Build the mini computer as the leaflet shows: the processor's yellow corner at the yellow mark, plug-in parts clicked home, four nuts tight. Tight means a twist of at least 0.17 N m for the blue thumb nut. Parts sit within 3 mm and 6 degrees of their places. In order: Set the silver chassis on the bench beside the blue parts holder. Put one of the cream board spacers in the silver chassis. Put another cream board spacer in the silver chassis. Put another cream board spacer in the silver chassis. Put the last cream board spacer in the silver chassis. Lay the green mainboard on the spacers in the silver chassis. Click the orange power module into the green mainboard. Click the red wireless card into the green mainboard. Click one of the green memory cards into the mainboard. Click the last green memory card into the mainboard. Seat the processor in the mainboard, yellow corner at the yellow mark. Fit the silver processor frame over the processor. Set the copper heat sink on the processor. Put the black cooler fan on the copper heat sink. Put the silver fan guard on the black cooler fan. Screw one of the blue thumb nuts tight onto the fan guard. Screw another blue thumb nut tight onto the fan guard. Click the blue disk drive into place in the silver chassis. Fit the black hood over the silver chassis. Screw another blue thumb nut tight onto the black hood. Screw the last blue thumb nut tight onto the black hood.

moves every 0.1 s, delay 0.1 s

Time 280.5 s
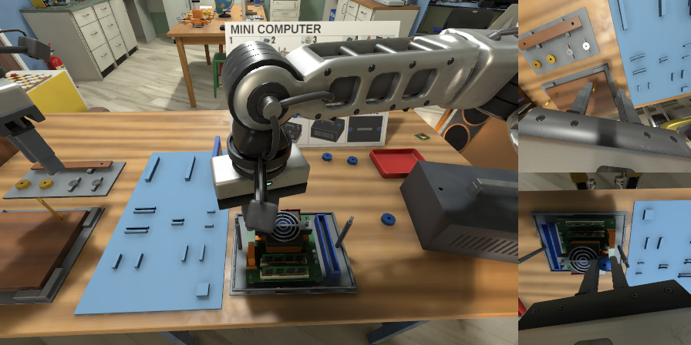C544 R496574302500600500401500485021e567521314 L412558318500600499587500452044e373511258 E494545

R501499500500557500500
R500499500500557500500
R500499500500557500500e499490498
R500500500500557500500
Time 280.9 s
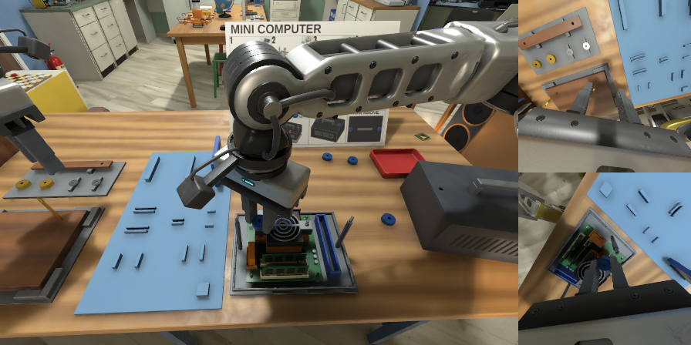C544 R496574302500600500423500564021e567519314 L412558318500600499587500452044e373511258 E494545

R500500500500557500500
R500500500500557500500
R500500500500557500500
R500500500500557500500
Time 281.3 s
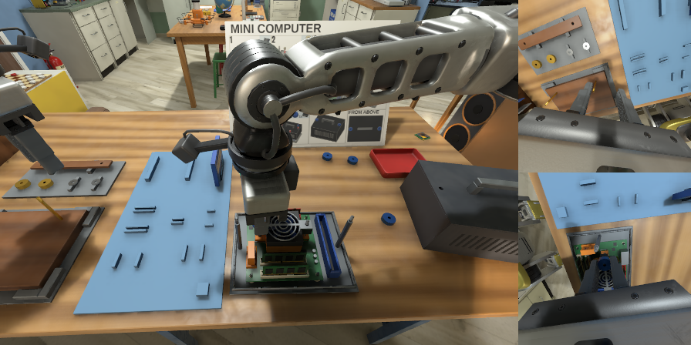C544 R496574302500600500496500600021e567515313 L412557318500600500587500452044e373511258 E494545

R500500500500557500500e500490498
R500500500500557500500
R500500500500557500500
R500500500500556500500
